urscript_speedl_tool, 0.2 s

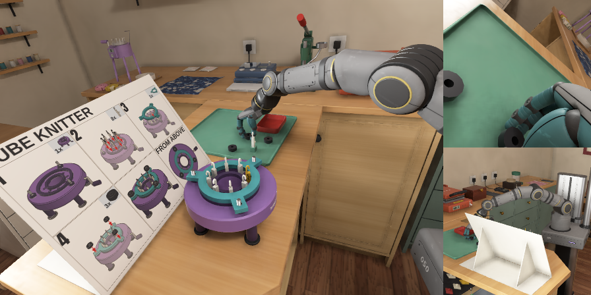R 42 406 726, 0 100 0, -70 0 72, 22, tips 13 21 105, 18 54 106, 4 56 105. Base. Camera 425, -6 52 85, 99 11 0

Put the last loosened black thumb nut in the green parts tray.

speedl(in_tool([0.000, 0.000, 0.000, 0.00, 0.00, 0.00]), a=5)
rq_move(177)
set_thumb([-0.001, -0.011, 0.001])
set_index([0.001, 0.013, 0.001])
set_middle([0.000, 0.012, 0.001])
set_base([0.000, 0.000, 0.00])
